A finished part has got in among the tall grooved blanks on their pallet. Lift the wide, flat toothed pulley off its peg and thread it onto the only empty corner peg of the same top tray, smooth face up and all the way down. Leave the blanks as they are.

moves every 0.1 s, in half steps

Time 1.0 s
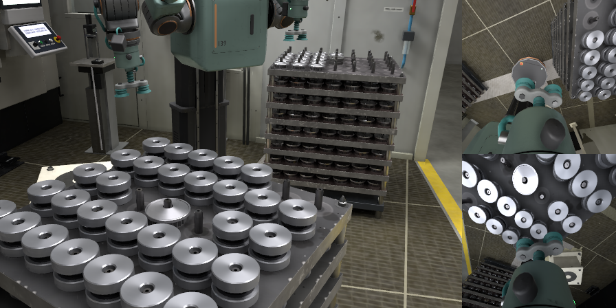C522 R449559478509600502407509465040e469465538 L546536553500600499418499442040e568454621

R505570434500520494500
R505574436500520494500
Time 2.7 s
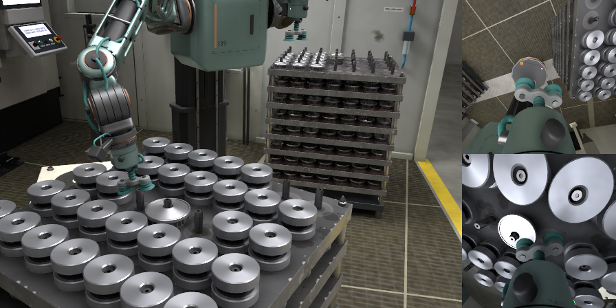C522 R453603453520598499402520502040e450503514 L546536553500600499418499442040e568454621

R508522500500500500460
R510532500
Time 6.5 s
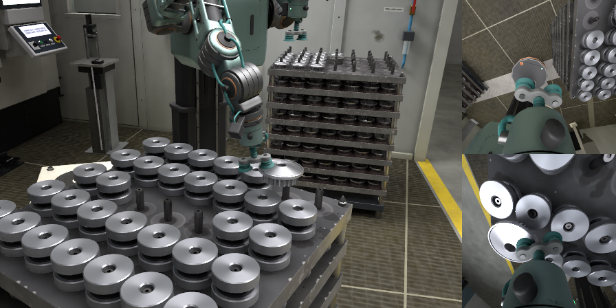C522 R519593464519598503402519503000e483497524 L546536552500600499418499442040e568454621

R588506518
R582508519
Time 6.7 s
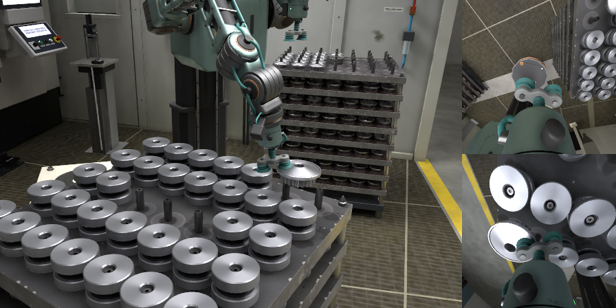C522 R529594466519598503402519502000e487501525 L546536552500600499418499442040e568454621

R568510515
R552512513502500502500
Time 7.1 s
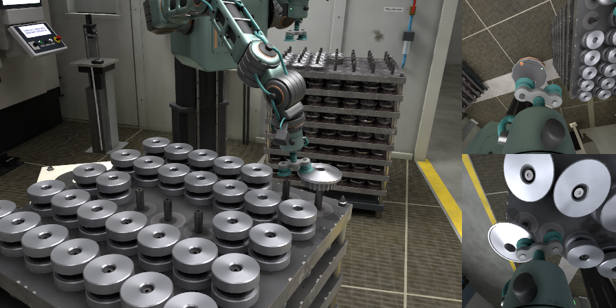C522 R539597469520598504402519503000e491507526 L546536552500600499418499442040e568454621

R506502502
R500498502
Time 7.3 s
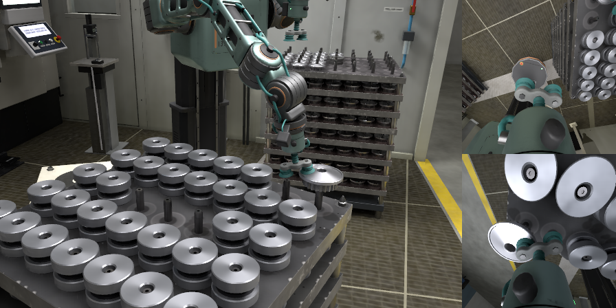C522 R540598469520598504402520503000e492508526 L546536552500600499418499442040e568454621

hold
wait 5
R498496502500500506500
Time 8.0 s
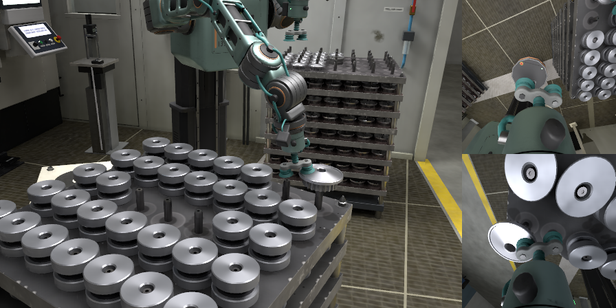C522 R540598469520598504402520503000e492508526 L546536552500600499418499442040e568454621

hold
R500496502
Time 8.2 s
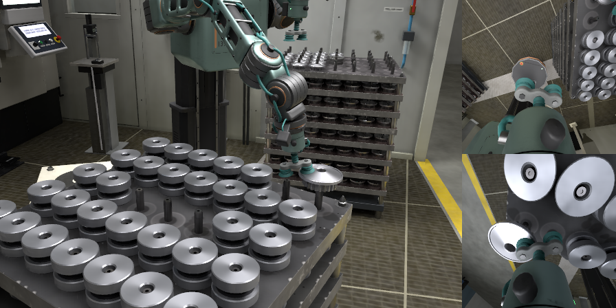C522 R539598469519598504402519503000e492508526 L546536552500600499418499442040e568454621

hold
R500498500500500502500
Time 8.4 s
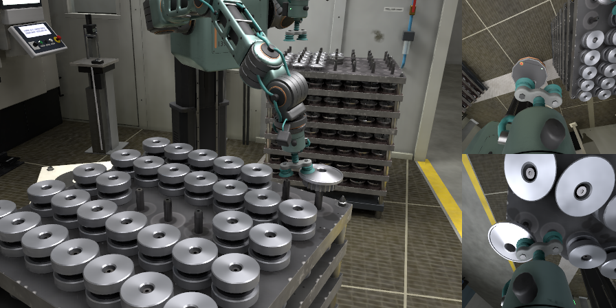C522 R540598469519598504402519503000e492508526 L546536552500600499418499442040e568454621

R500504500500500500500
R500510500500498498500
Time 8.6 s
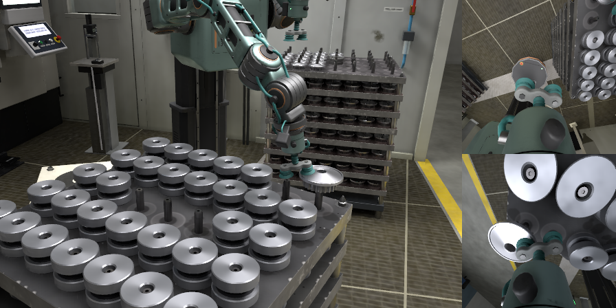C522 R540598469520598504402520503000e492509526 L546536552500600499418499442040e568454621

R500516500
R500520500
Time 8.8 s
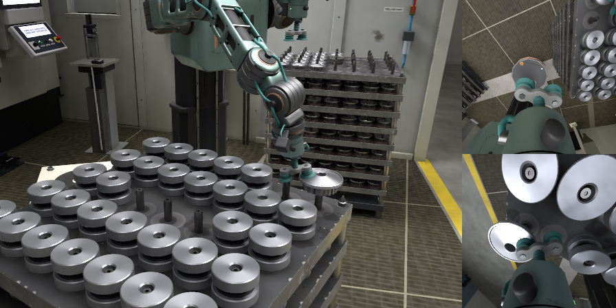C522 R540601468521598504402521502000e491510525 L546536552500600499418499442040e568454621

R498524502
R498528502
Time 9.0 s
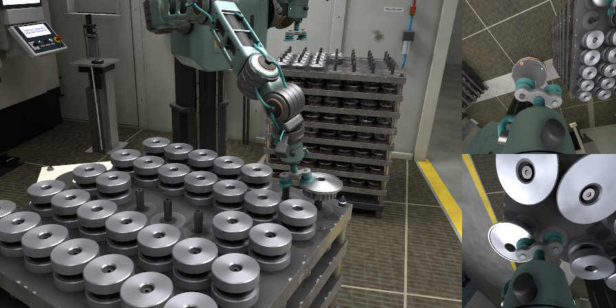C522 R540604468522598504402521502000e491513525 L546536552500600499418499442040e568454621

R498532502
R498532502
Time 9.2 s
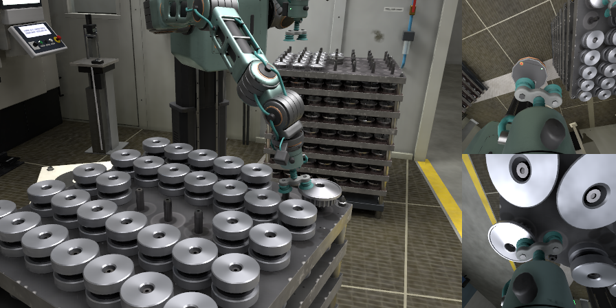C522 R540609468521598504402521502000e492516524 L546536552500600499418499442040e568454621

R498532502
R500522502
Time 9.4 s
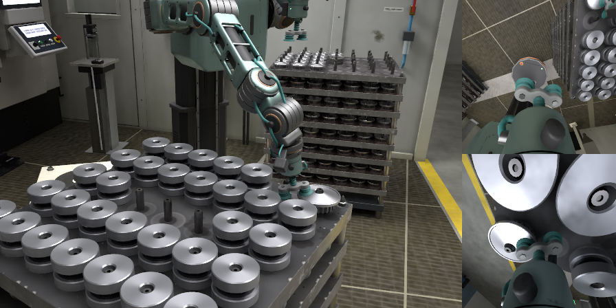C522 R540611468522598504402521502000e492519524 L546536552500600499418499442040e568454621

R500514502
R500506502
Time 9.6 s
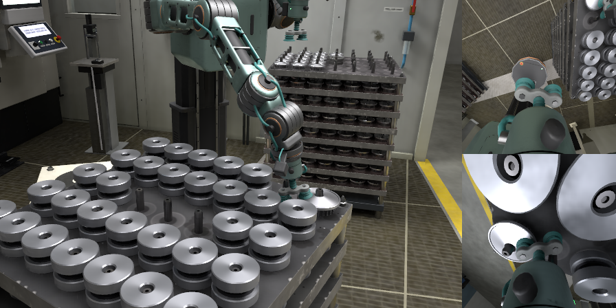C522 R540614468522598504402522502000e492521524 L546536552500600499418499442040e568454621

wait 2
R498498500500500504500
hold
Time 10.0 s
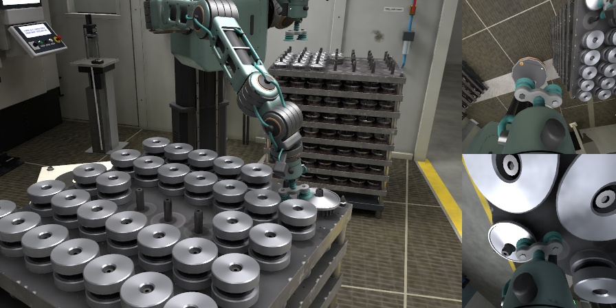C522 R540614468522598504402522503000e492521524 L546536552500600499418499442040e568454621

R500502500500500502530
hold
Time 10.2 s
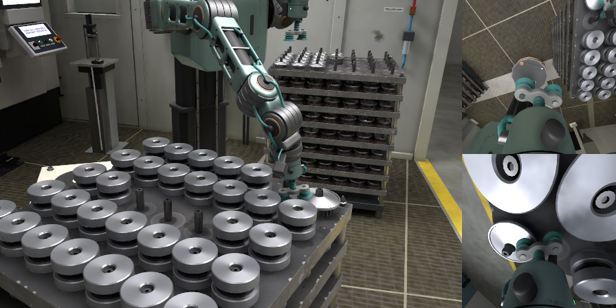C522 R540614468523597504403523503000e491521524 L546536553500600499418499442040e568454621

R500500502500500502500
hold
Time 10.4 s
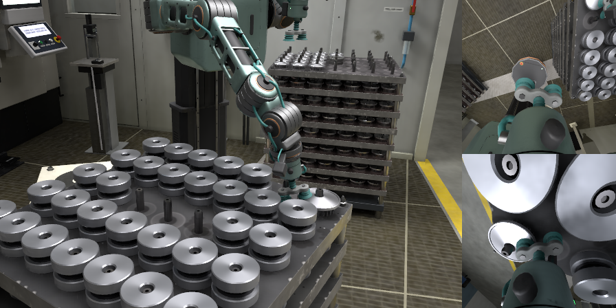C522 R540614469522597504403522503040e491521524 L546536553500600499418499442040e568454621

R500500500
hold
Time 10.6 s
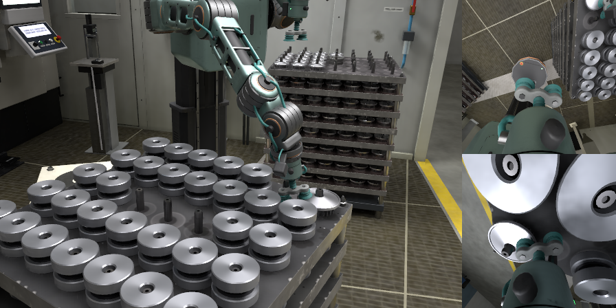C522 R540614468522598504402522503040e492521524 L546536552500600499418499442040e568454621

R498496500
R496490500
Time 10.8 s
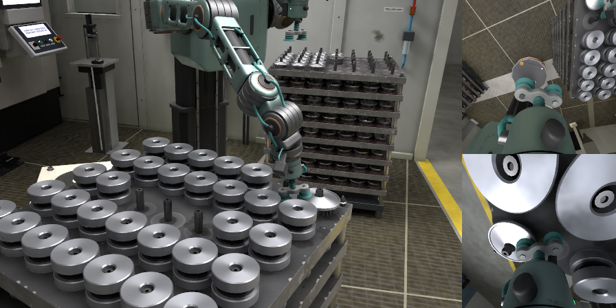C522 R539613468522598504402522503040e492521524 L546536553500600499418499442040e568454621

R494478500
R492462500
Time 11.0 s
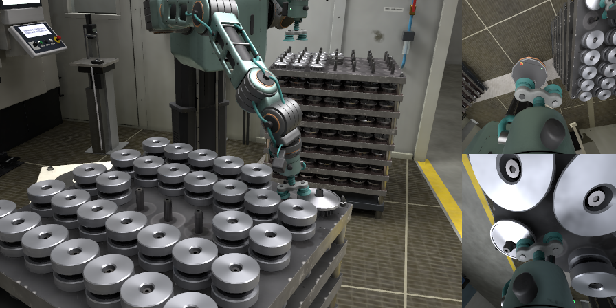C522 R539610468522598504402522503040e491519524 L546536552500600499418499442040e568454621

R490440498
R488420498
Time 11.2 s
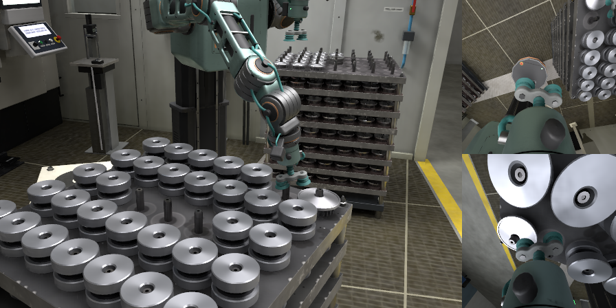C522 R538603468522598504402522503040e491513524 L546536552500600499418499442040e568454621

R488410498
R490408498e494438512
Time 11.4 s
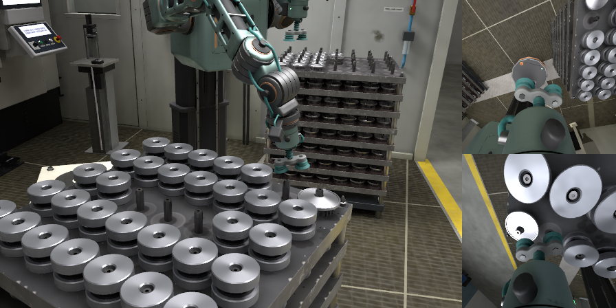C522 R536593468522598503402522503040e490504525 L546536553500600499418499442040e568454621

R494424498
R498450498
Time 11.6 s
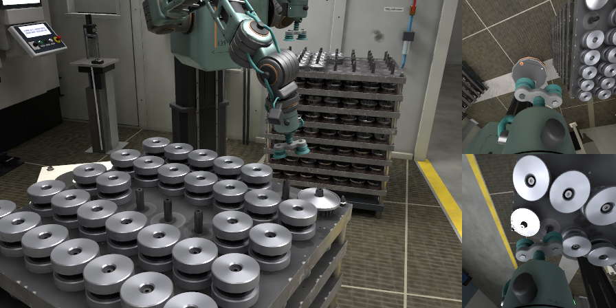C522 R536585468522598503402522503040e489499527 L546536553500600499418499442040e568454621

R500474498
R500490498
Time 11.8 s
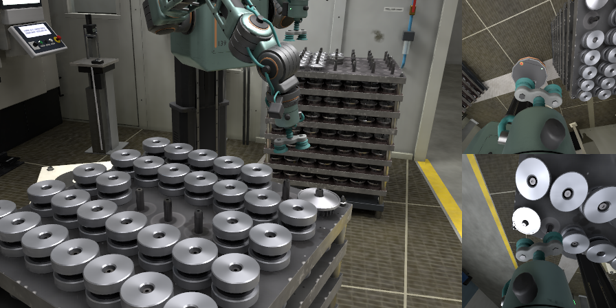C522 R536583467522598504402522503040e489497527 L546536553500600499418499442040e568454621

hold
hold
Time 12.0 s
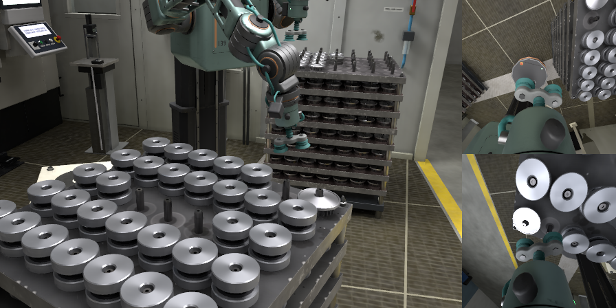C522 R536583467522598504402521503040e489497527 L546536552500600499418499442040e568454621

hold
hold
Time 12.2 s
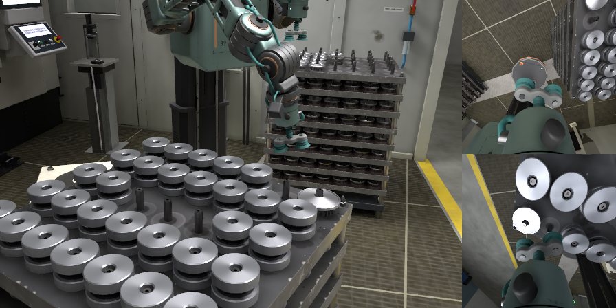C522 R536583467522598504402521503040e489497527 L546536553500600499418499442040e568454621

hold
hold
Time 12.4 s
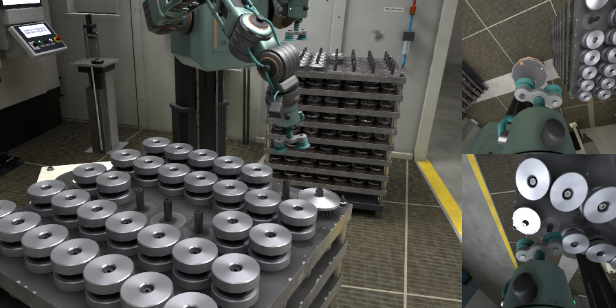C522 R536583467522598504402521503040e489497527 L546536553500600499418499442040e568454621

hold
hold
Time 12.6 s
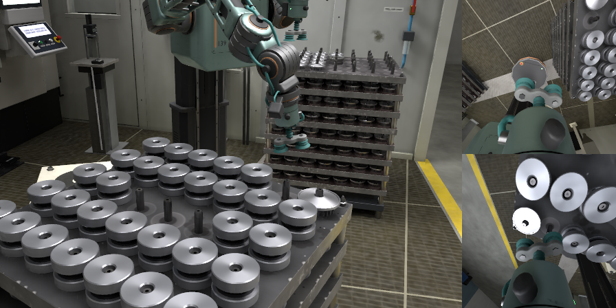C522 R536583467522598504402521503040e489497527 L546536552500600499418499442040e568454621

done
